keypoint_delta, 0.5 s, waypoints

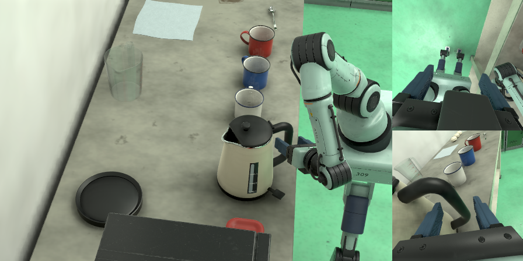R 284 1288 1246, -36 39 84, 93 21 30, 61. L 564 1038 986, 0 100 0, -99 0 14, 94. Camera 1407, 1 71 71, 100 -2 0

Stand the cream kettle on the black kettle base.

R485510534503488507499512493 L500500500
